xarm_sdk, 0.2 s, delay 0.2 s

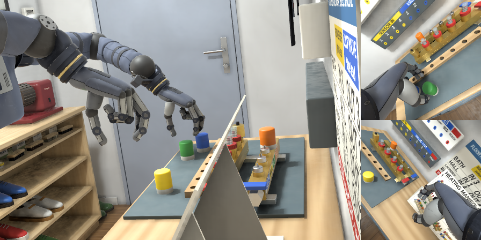R 457 -216 215, 1 0 -100, 98 20 1, 46, tips 15 16 124, 24 77 125, 6 77 125, -10 40 66, -21 39 59. L 508 263 92, 1 0 -100, -98 18 -1, 51, tips 15 -13 124, 24 -80 126, 7 -80 125, -10 -40 66, -21 -39 60. Base. Camera 688 -990 399, -15 97 -21, 98 12 -14
right.set_servo_cartesian([457.5, -215.9, 214.9, 179.7, 0.0, 101.6])
right.set_gripper_position(405)
right.move_thumb(14.6, 16.2, 124.2)
right.move_index(23.9, 76.8, 125.1)
right.move_middle(6.0, 77.1, 124.9)
right.move_ring(-9.7, 40.2, 65.8)
right.move_little(-21.4, 39.1, 59.5)
left.set_servo_cartesian([507.8, 263.1, 92.3, -179.6, -0.1, -100.5])
left.set_gripper_position(454)
left.move_thumb(14.9, -13.5, 124.3)
left.move_index(23.8, -79.6, 125.7)
left.move_middle(6.5, -79.9, 125.2)
left.move_ring(-9.9, -40.3, 65.7)
left.move_little(-21.3, -39.3, 59.5)
base.move(0.0, 0.0, 0.0)

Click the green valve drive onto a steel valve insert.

right.set_servo_cartesian([458.4, -216.6, 214.4, 179.7, 0.0, 101.6])
right.set_gripper_position(402)
right.move_thumb(14.2, 16.1, 124.3)
right.move_index(23.8, 76.4, 125.1)
right.move_middle(5.9, 76.4, 124.8)
right.move_little(-21.1, 39.2, 59.0)
left.set_servo_cartesian([506.1, 264.2, 81.2, -180.0, 0.0, -100.3])
left.move_thumb(15.0, -13.4, 124.3)
left.move_index(23.8, -79.8, 125.7)
left.move_middle(6.5, -80.5, 125.1)
left.move_ring(-9.9, -40.5, 65.3)
left.move_little(-20.9, -39.4, 59.8)
